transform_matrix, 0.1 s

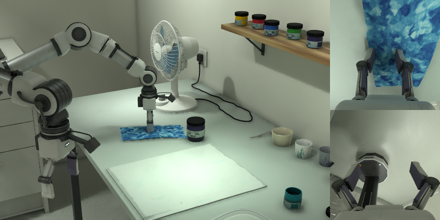R 680 -248 239, 0 0 -100, 0 -100 0, 96. L 565 601 16, 0 0 -100, 36 -93 0, 43. Camera 1234 -1062 806, -32 87 -37, 94 33 -2
right matrix: 1.000 0.000 -0.002 0.680 0.000 -1.000 0.000 -0.248 -0.002 0.000 -1.000 0.239; gripper: 0.096
left matrix: 0.934 0.357 0.003 0.565 0.357 -0.934 0.002 0.601 0.004 0.000 -1.000 0.016; gripper: 0.043

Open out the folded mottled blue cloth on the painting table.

right matrix: 1.000 0.000 -0.003 0.680 0.000 -1.000 -0.002 -0.247 -0.003 0.002 -1.000 0.239
left matrix: 0.935 0.356 -0.001 0.564 0.356 -0.934 0.004 0.601 0.001 -0.004 -1.000 0.013; gripper: 0.042
